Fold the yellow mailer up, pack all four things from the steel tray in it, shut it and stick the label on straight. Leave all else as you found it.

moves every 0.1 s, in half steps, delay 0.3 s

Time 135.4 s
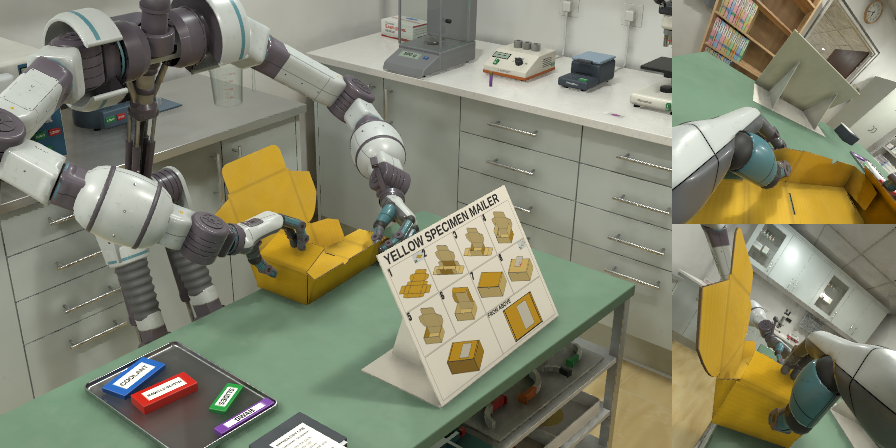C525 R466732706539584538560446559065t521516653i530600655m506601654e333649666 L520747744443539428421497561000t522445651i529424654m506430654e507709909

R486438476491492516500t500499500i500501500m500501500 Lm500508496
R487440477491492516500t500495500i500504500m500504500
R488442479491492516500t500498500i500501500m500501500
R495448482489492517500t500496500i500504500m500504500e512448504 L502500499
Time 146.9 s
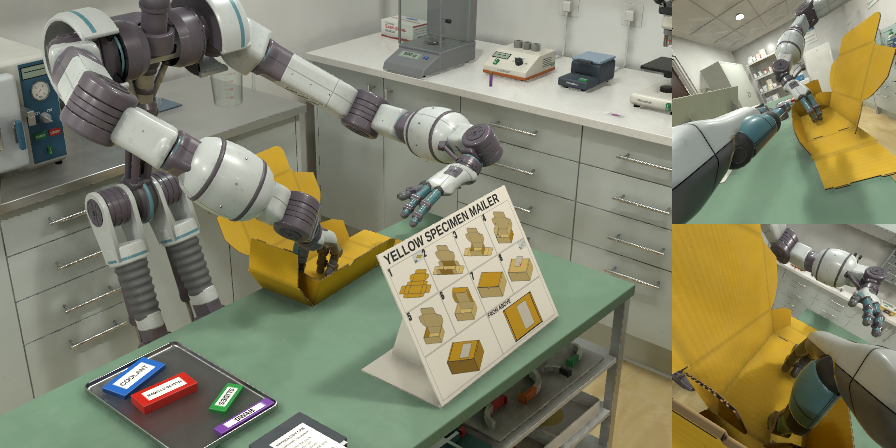C525 R481752716488599511556498583073t522512653i530605655m507605653e386636673 L549740757463591479544537582023t575379599i538332629m506339647e518709876

Lt486511505i500509505m500513459
Lt495503501i499507504
Lt499503500m500500493
L501506497m500499494
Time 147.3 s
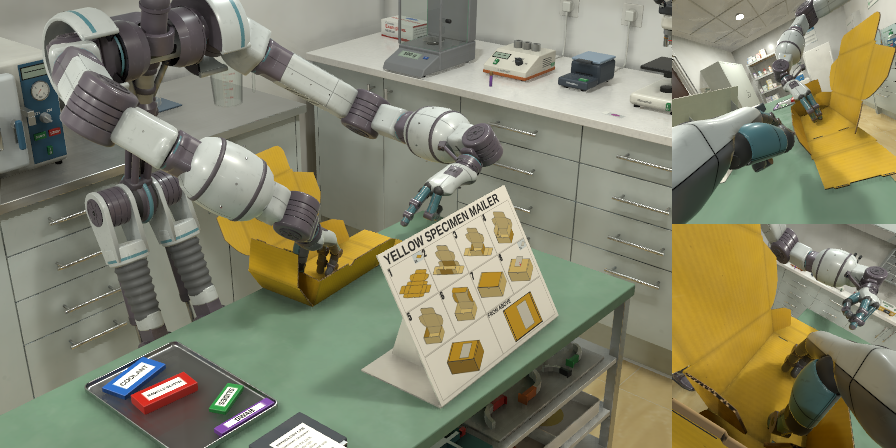C525 R482752716488599511556498583073t522512653i530605655m507605653e386636673 L549740757463591479544537582000t546402617i541359647m507451588e518709876

L497520495t499501500i500501500
L492538491
L487556484
L486566483
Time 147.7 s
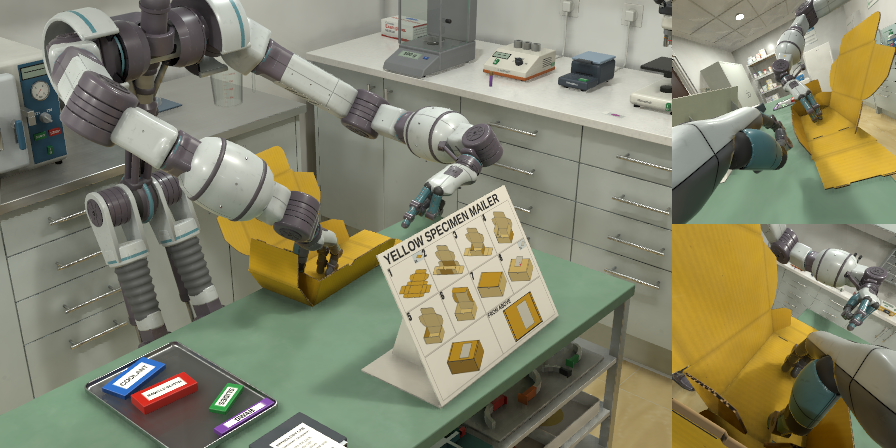C525 R481752716488599511556498583073t522512653i530605655m507605653e386636673 L549741757463591479544537582000t545404617i540364650m507450581e517709876

L486562486e489518491
L487544492
L486520507
L477508520
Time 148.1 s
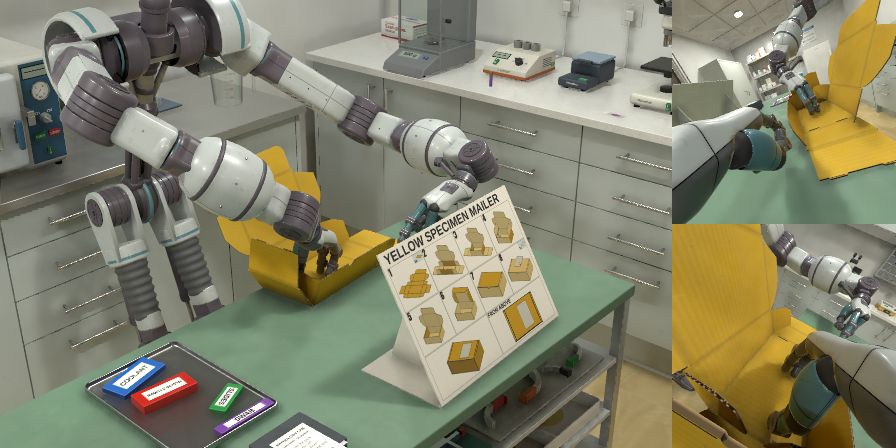C525 R481752716488599511556498583073t522512653i530605655m507605653e386636673 L545754754463590479544537582000t545404617i540364650m507450580e514714873

L478500524
L479496519
L483496514
L483496511
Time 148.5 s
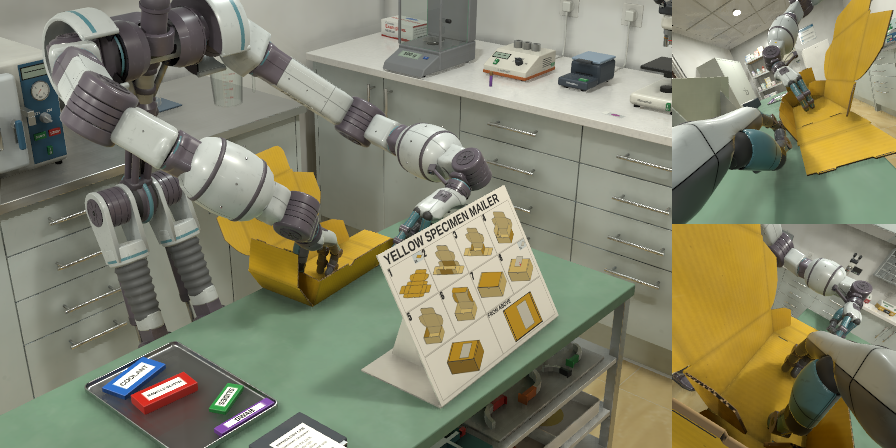C525 R482752716488599511556498583073t522512653i530605655m507605653e386636673 L542755757463591479544537582000t545404617i540364650m507450580e513715878

L479496509
L477496508
L474496508
L473496503
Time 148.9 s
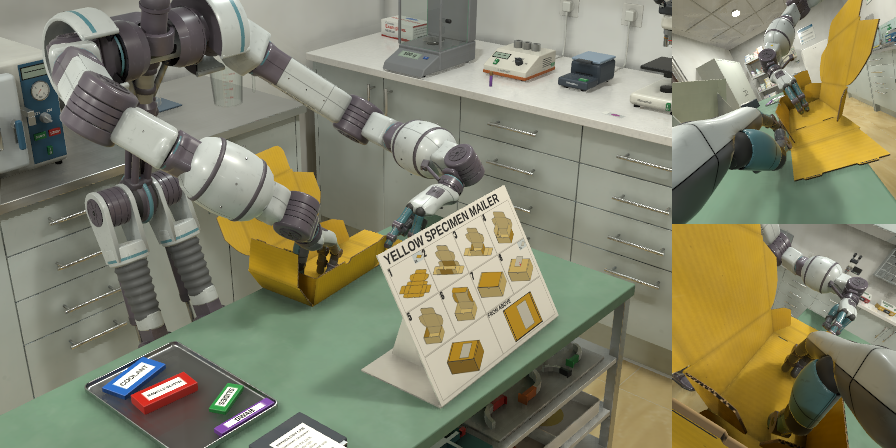C525 R482752716488599511556498583073t522512653i530605655m507605653e386636673 L538754760464591479544537582000t545404617i539364650m507450580e512715883

L471498500i502499500
L473498496
L474496493
L475496488i501498499
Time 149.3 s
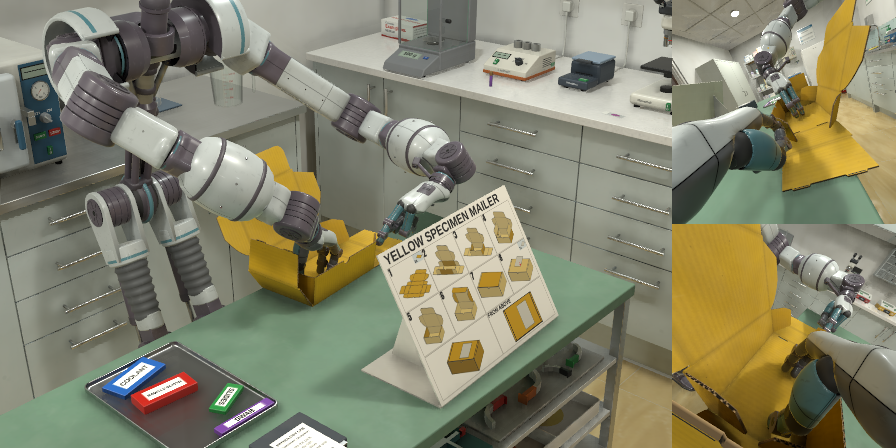C525 R482752716488599511556498583073t522512653i530605655m507605653e386636673 L532753761464591479544537582000t545404617i539365650m507450580e510716887

L477496484i501498499e502500499
L479498483
L481498482i501498499
L481498479
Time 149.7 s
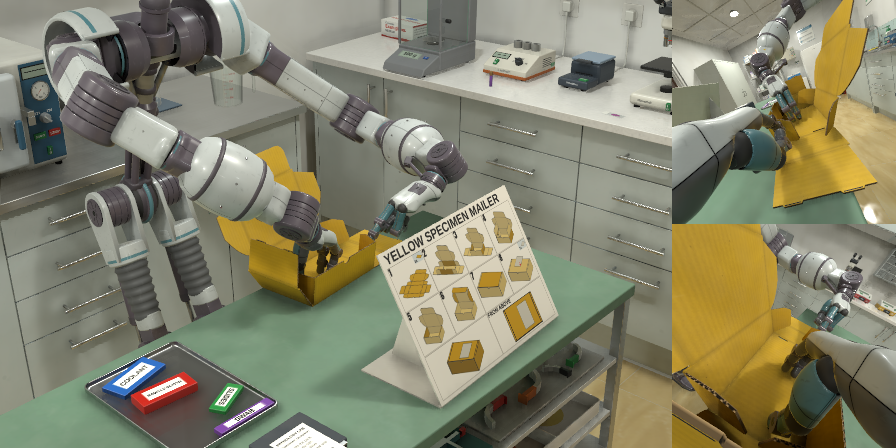C525 R482752716488599511556498583073t522512653i530605655m507605653e386636673 L527752759463591479544537582000t545404617i540364650m507450580e510716888

L484500477
L485500474
L489500473
L492500474i500498499
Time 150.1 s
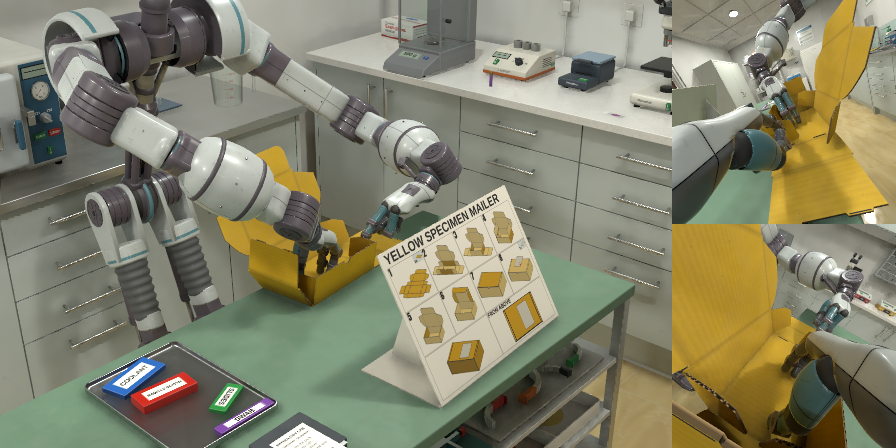C525 R482752716488599511556498583073t522512653i530605655m507605653e386636672 L523752756463591479544537582000t545404617i541364650m507450580e510717886

L496502476
L497504478
L499504481
L501504483
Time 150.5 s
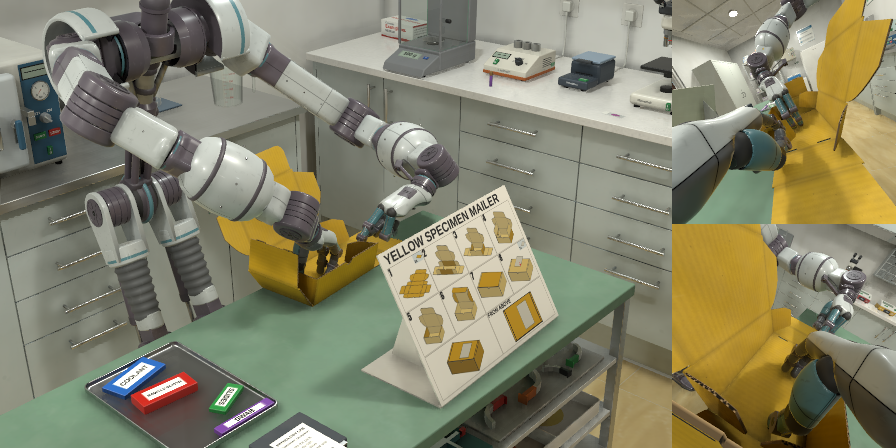C525 R482752716488599511556498583073t522512653i530605655m507605653e386636672 L521751751463590479544537582000t545404617i541363649m507450580e510718883

L502504482i499500500
L504506481
L503504483
L504504488
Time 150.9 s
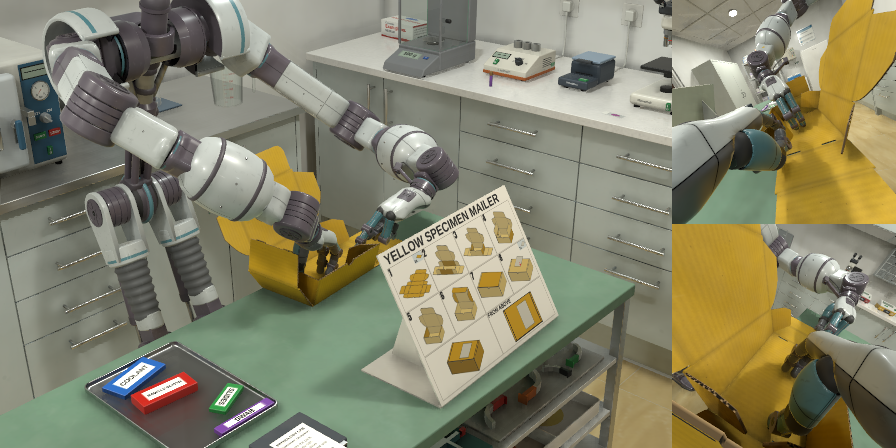C525 R482752716488599511556498583073t522512653i530605655m507605653e386636672 L521752748463590479544537582000t545404617i541363649m507450580e510719879

L503502493i499500500
hold
Li499501501
hold
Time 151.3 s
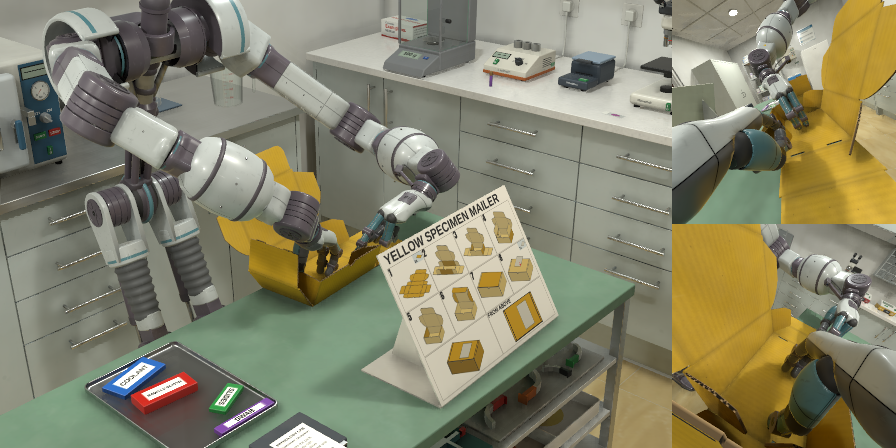C525 R482752716488599511556498583073t522512653i530605655m507605653e386636672 L521752745463590479544537582000t545404617i540363649m507450580e510719877

hold
L503502505
L504498517499500498500
L507496532498498497500
L508494545498498497500
L513498552497498495500i500500499
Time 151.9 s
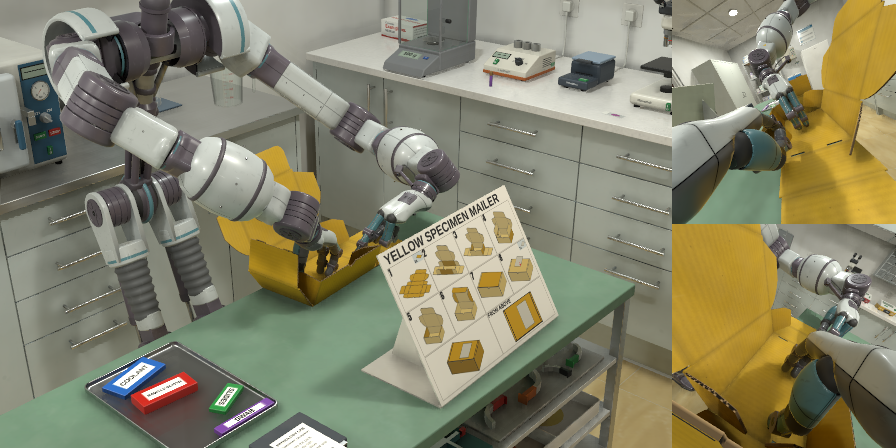C525 R481752716488599511556498583073t522512653i530605655m507605653e386636672 L521752746463591479544537582000t545404617i540364650m507450580e510719879

L519502554497496492500e497482560
L525508555496496491500e494482564
L525510555494496492500e492482563
L519514557494496492500e486488562
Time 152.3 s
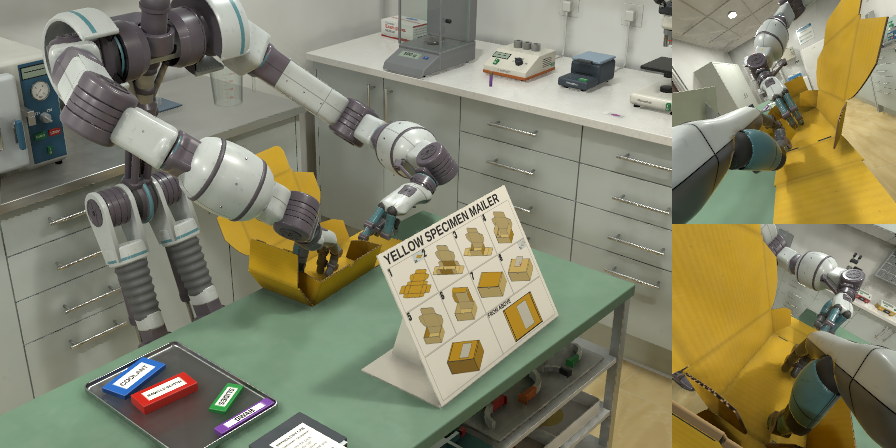C525 R481752716488599511556498583073t522512653i530605655m507605653e386636672 L523751755467591476545538581000t545404617i539365650m507450580e509717890

L513506556494496492500
L503506555494496494500
L499506556494496494500
L491508554494496494500
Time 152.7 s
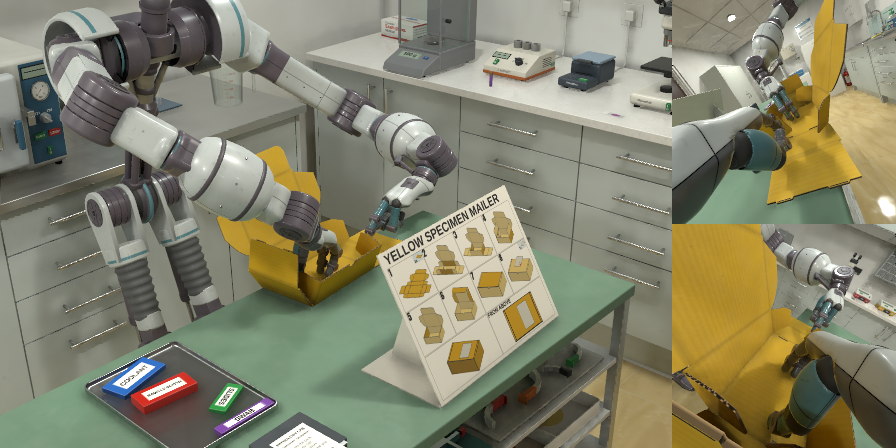C525 R482752716488599511556498583073t522512653i530605655m507605653e386636672 L528752767474592471544538581000t545404617i540364649m507450580e506714902

L481508551493496493500
L469508547491496494500
L456508546492496491500
L448508542492494491500e465470574
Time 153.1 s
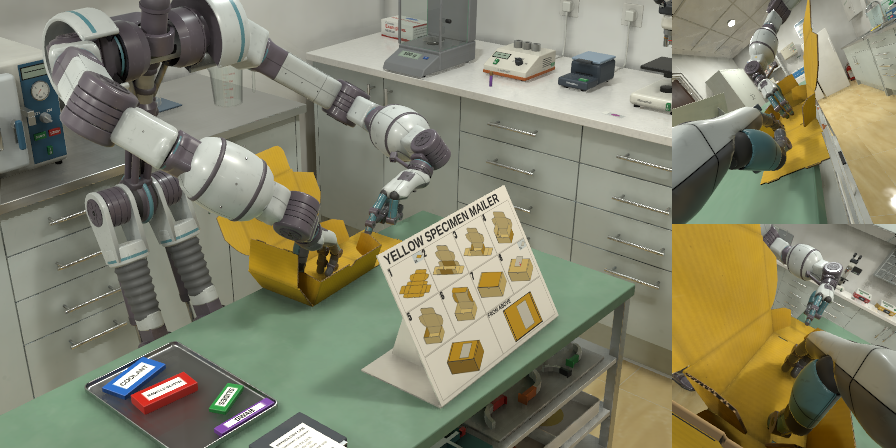C525 R482752716488599511556498583073t522512653i530605655m507605653e386636672 L527753778479592467544539581000t545404617i540364649m507450580e501710916

L448508537492494491500
L451508523493496493500
L453510505496498493500
L457508490497498495500
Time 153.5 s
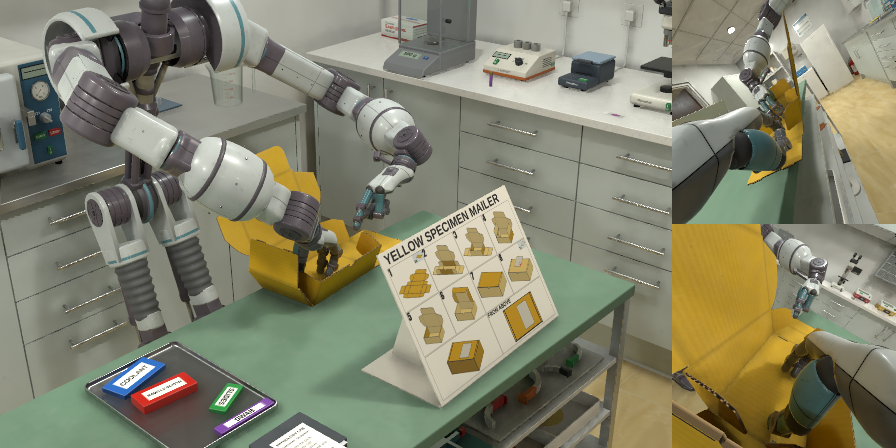C525 R481752716488599511556498583073t522512653i530605655m507605653e386636673 L518754787487591460543541580000t545404617i540364649m507450580e494705931

L464504483498498497500
L478502481
L496498479500502500500
L511496476500504500500
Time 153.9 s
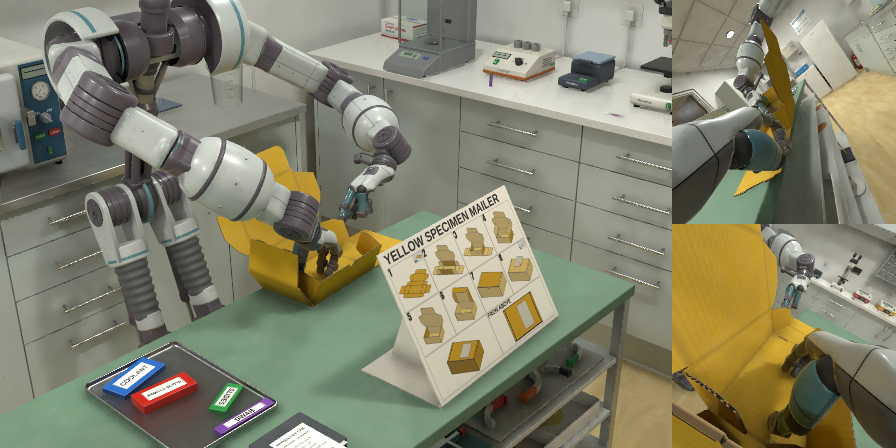C525 R481752716488599511556498583073t522512653i530605655m507605653e386636673 L509756788492590457543542580000t545404617i540364649m507450580e491704935

L518494473500506500500
L517494472
L514492471503502501500
L511490473504502499500i500501501
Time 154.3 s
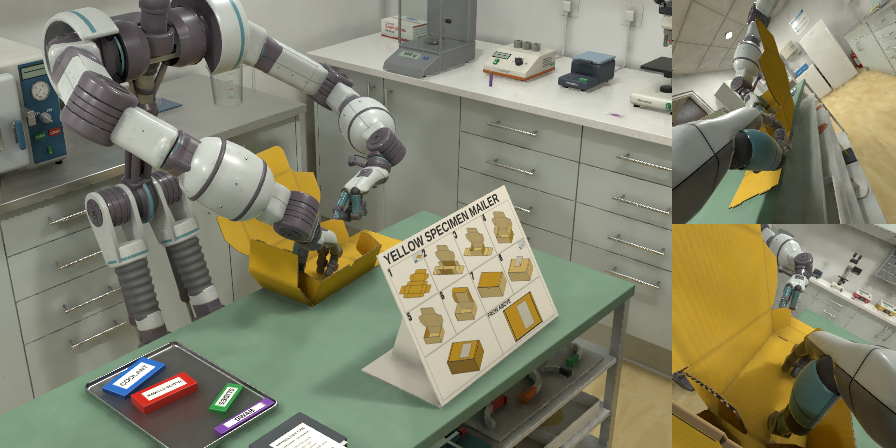C525 R482752716488599511556498583073t522512653i530605655m507605653e386636673 L508755783491590457545542579000t545404617i540364649m507450580e493707931

L508490473504502499500
L506492472504500502500
L503492472506500501500i500499500
L499492474e521498477
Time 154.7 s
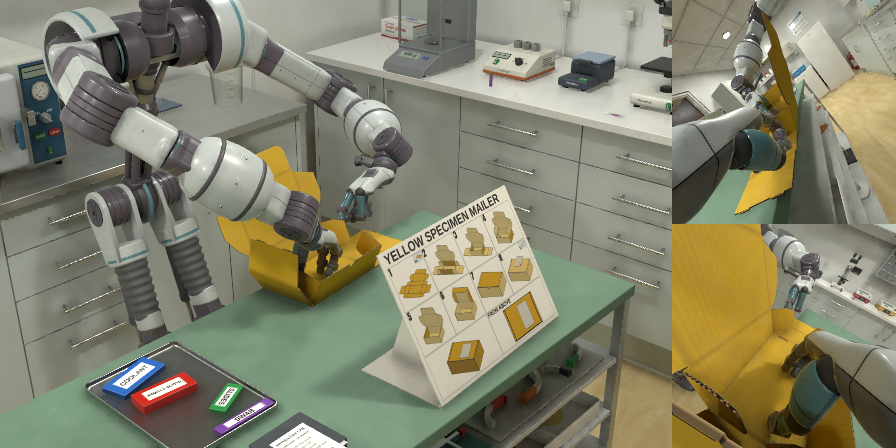C525 R482752716488599511556498583073t522512653i530605655m507605653e386636673 L510753779491591459547540579000t545404617i540365650m507450580e496709925

L497490473504500499500i500498499e519498478
L492492474506500501500
L489492473
L488496474504502499500i500497499
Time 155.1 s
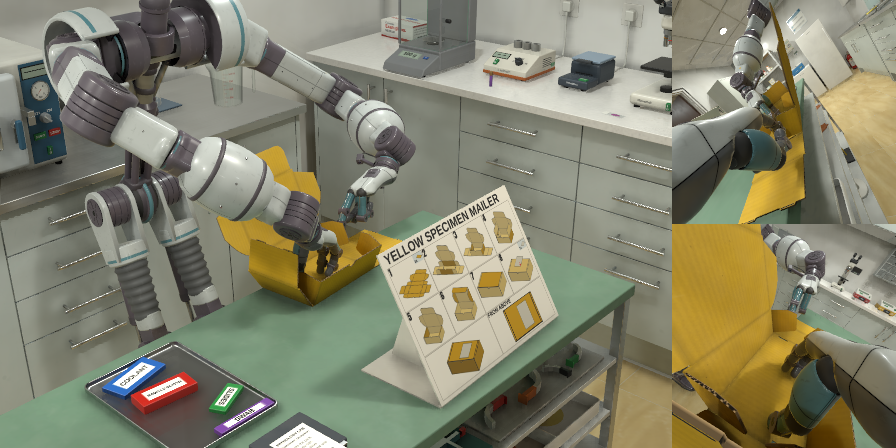C525 R482752716488599511556498583073t522512653i530605655m507605653e386636672 L510751774490592462547538580000t545404617i540365650m507450580e500710920

L486498476504502499500
L484498477
L483500482504500502500i501498500
L483500485504500502500
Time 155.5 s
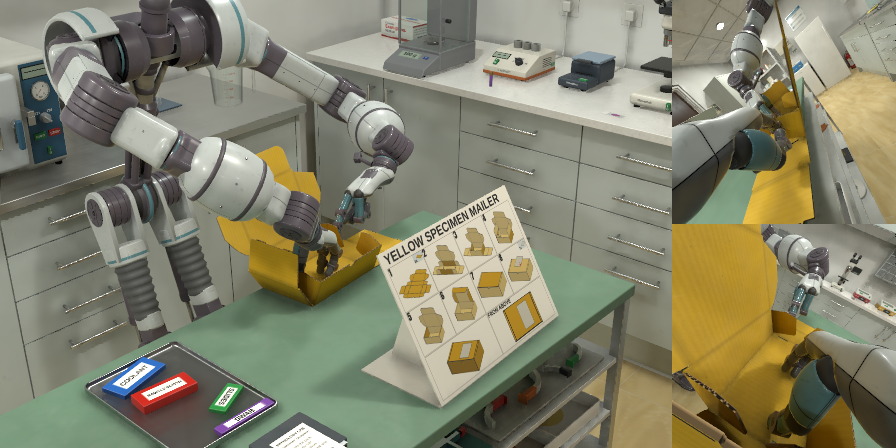C525 R482752716488599511556498583073t522512653i530605655m507605653e386636672 L508750769490593465548535580000t545404617i540364650m507450580e502711915

L484500487504500499500
L482502488503500501500i500497499
L486502490503502501500i500497498
L487504492503502501500i500497498
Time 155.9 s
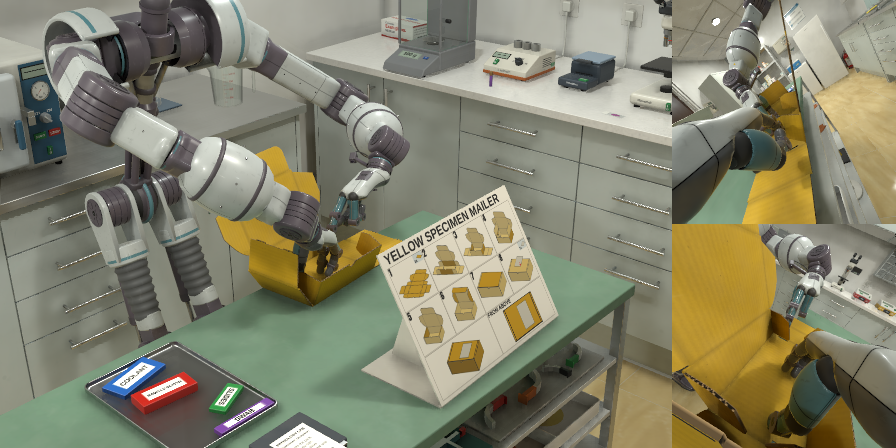C525 R482752716488599511556498583073t522512653i530605655m507605653e386636672 L504749766490594468548533581000t545404617i541363650m507450580e502712912

L488502493
L489504495503500501500i500502500
L491504497i500503501
L491504497503500501500i500504501
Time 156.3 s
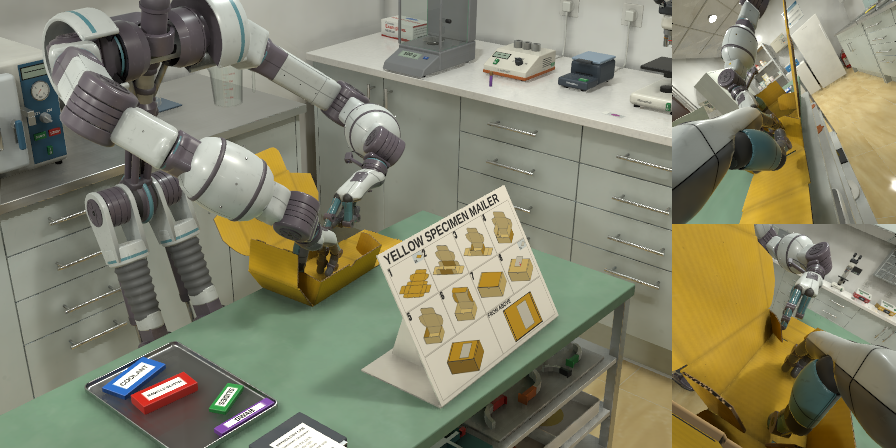C525 R482752716488599511556498583073t522512653i530605655m507605653e386636672 L501750764489594469548532581000t545404617i540360648m507450580e503713910

L491504497
Li501502501
L501504497i501502501
hold
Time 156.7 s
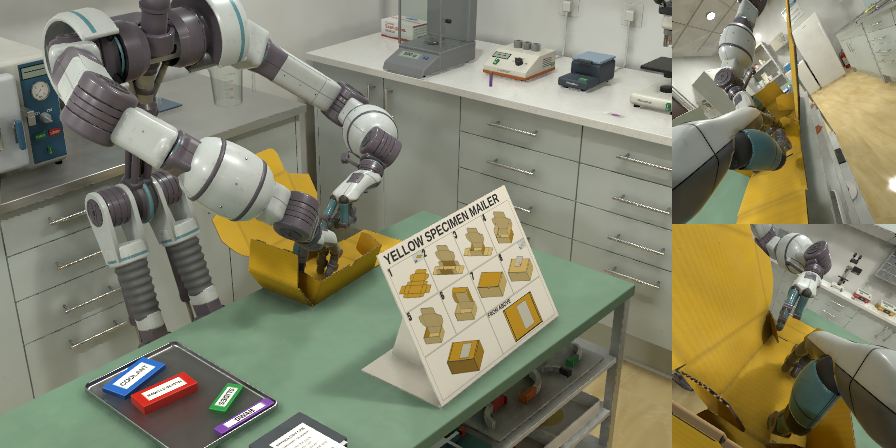C525 R482752716488599511556498583073t522512653i530605655m507605653e386636672 L499750764489595470548531582000t545404617i540364649m507450580e503713910

Li500500501
hold
L503502501i500499500
L512500504i500499499
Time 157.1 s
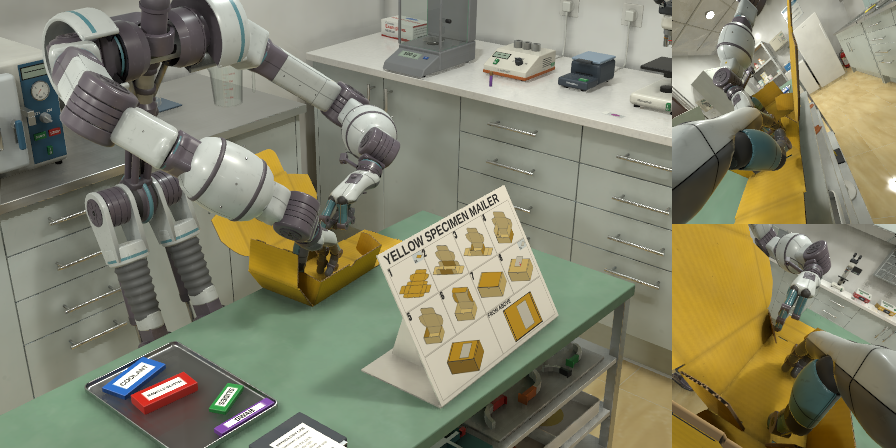C525 R482752716488599511556498583073t522512653i530605655m507605653e386636672 L499750764489595470548531582000t545404617i540365650m507450580e503714910

L524498508498500501500i500500499
L537496516495500503500i501499499
L544500523495500503500
L547508531495500503500
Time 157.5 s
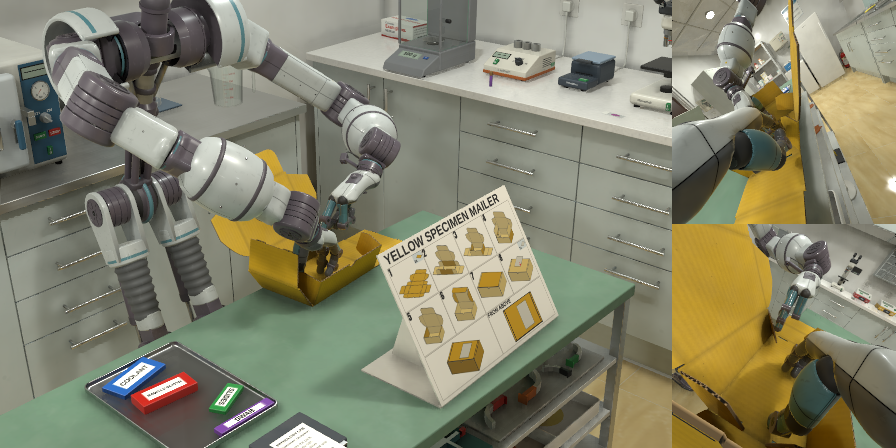C525 R481752716488599511556498583073t522512653i530605655m507605653e386636673 L500750765489595470548531582000t545404617i540364650m507450580e503713911

L545514535494498506500
L543522539493496507500i499500500
L541524540493494507500
L535524542490492507500
